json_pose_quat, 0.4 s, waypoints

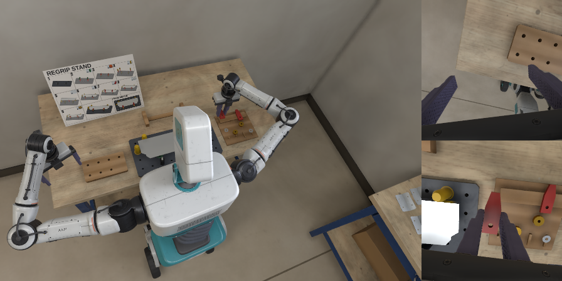R 443 -367 115, 0 -1 -100, -8 -100 1, 27. L 354 422 169, 1 0 -100, 35 -94 0, 128. Base. Camera -234 197 1328, 39 -32 -87, -40 -90 15
{"right": {"position": [0.443, -0.367, 0.115], "rotation": [0.003, 0.999, -0.041, 0.002], "gripper": 0.027}, "left": {"position": [0.354, 0.422, 0.169], "rotation": [0.001, 0.984, 0.180, 0.002], "gripper": 0.128}, "base": [0.000, 0.000, 0.000]}

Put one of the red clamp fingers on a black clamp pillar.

{"right": {"position": [0.399, -0.215, 0.114], "rotation": [0.002, 0.999, -0.033, -0.001], "gripper": 0.000}, "left": {"rotation": [0.002, 0.984, 0.180, 0.003]}}
